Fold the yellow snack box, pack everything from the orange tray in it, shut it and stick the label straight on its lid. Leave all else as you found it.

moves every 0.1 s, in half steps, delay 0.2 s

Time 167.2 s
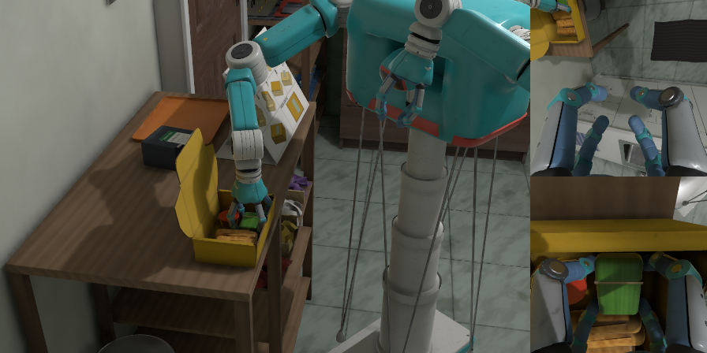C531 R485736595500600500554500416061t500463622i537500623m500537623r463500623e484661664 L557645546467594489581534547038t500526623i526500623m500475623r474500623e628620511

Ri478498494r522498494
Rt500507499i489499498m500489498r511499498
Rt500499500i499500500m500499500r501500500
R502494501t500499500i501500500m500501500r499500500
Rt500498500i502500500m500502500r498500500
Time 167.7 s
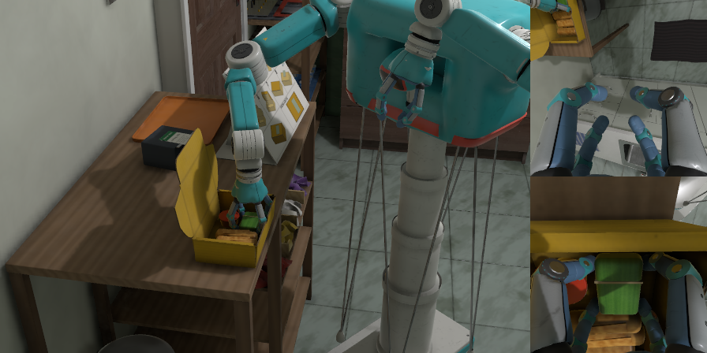C531 R485736595500600500554500416064t500461623i539500623m500539623r462500623e484661664 L557645546467594489581534547038t500526623i526500623m500475623r474500623e628620511

R500490500t500497500i503500500m500503500r497500500
R500486500t500496500i504500500m500504500r496500500
R502462501
R502422501e480456508
R503394507498506499500e472440515
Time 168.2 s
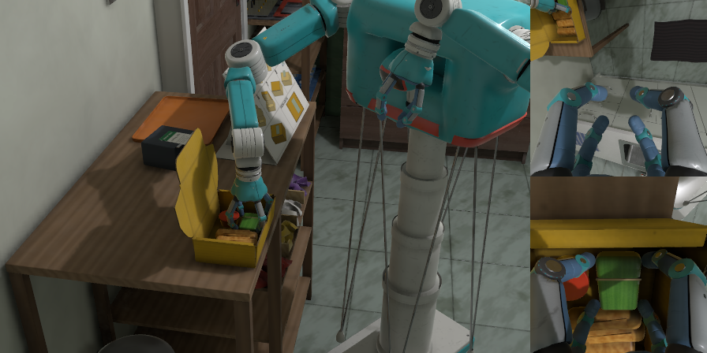C531 R485733595500600500554500416072t500457623i542500623m500542623r458500623e483659664 L557645546467594489581534547038t500526623i526500623m500475623r474500623e628620511

R505386513496514499500i501500500r499500500
R510390524493528500500
R512390535490542498500
R512394542485548497500
R513394544485550497500
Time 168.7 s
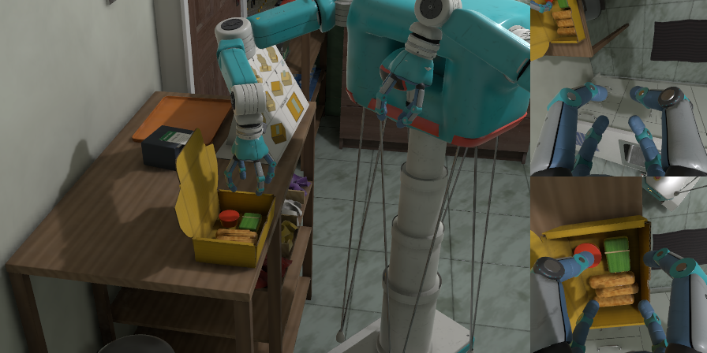C531 R486704599500600494536495407073t500457623i543500623m500543623r457500623e476645674 L557645546467594489581534547038t500526623i526500623m500475623r474500623e628620511

R513394544485552497500
R515396542485552497500
R515394542485552497500
R513392544485552497500e497442547 Le500500500
R513394544485552497500
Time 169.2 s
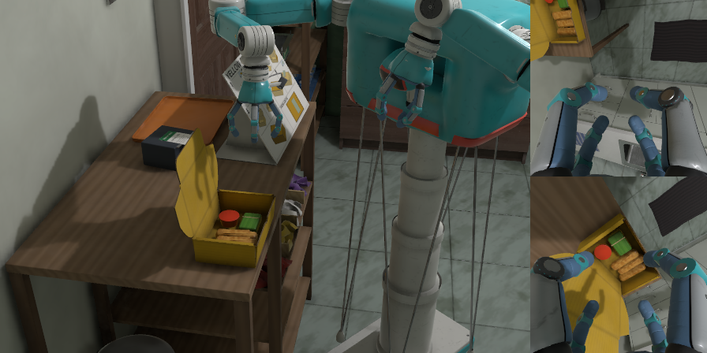C531 R490676611495598480489480403073t500457623i543500623m500543623r457500623e472633690 L557645546467594489581534547038t500526623i526500623m500475623r474500623e628620511

R515394542485552497500
R515394542486552495500
R515394542488552496500
R512418532490540498500
R507458517
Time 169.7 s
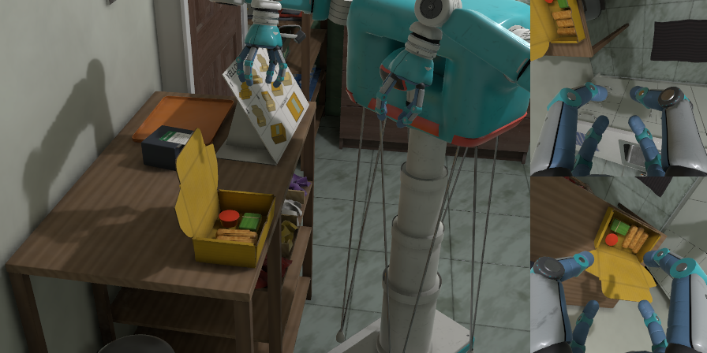C531 R493648622485595471444468423073t500457623i543500623m500543623r457500623e473617701 L557645546467594489581534547038t500526623i526500623m500475623r474500623e628620511

hold
R500498500500500500500
hold
hold
B500500502
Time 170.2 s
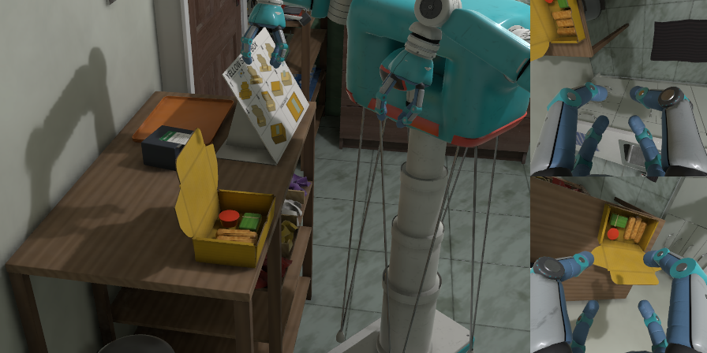C531 R494643624483594470438466429073t500457623i543500623m500543623r457500623e474614702 L557645546467594489581534547038t500526623i526500623m500475623r474500623e628620511

B500500509
B500500521
B500500533
R503496500 B501501542
L504498501 B501503549
R500498497 B501504558
